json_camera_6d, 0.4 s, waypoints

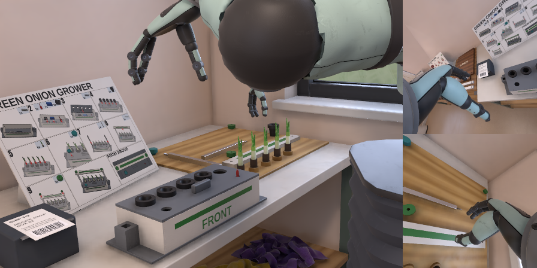R 179 -65 1439, 12 99 5, -36 0 93, 50, tips 13 8 105, 20 71 105, 6 71 105. L -48 -89 710, 5 97 25, 99 -1 -16, 81, tips 13 10 103, 18 -89 104, 3 -90 105. Base. Camera 421, -5 -97 -25
{"right": {"position": [0.179, -0.065, 1.439], "rotation": [-0.926, 0.132, -0.353, -0.356, -0.002, 0.934], "gripper": 0.050, "thumb": [0.013, 0.008, 0.105], "index": [0.020, 0.071, 0.105], "middle": [0.006, 0.071, 0.105]}, "left": {"position": [-0.048, -0.089, 0.710], "rotation": [0.157, -0.250, 0.956, 0.986, -0.006, -0.164], "gripper": 0.081, "thumb": [0.013, 0.010, 0.103], "index": [0.018, -0.089, 0.104], "middle": [0.003, -0.090, 0.105]}, "base": [0.000, 0.000, 0.000]}

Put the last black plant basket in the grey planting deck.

{"right": {"position": [0.239, -0.061, 1.592], "rotation": [-0.796, 0.317, -0.516, -0.589, -0.206, 0.782], "gripper": 0.050, "thumb": [0.013, 0.007, 0.105], "index": [0.020, 0.071, 0.105], "middle": [0.006, 0.071, 0.105]}, "left": {"position": [-0.048, -0.089, 0.710], "rotation": [0.157, -0.249, 0.956, 0.987, -0.006, -0.163], "gripper": 0.081, "thumb": [0.013, 0.010, 0.103], "index": [0.018, -0.089, 0.104], "middle": [0.003, -0.090, 0.105]}, "base": [0.000, 0.000, 0.000]}
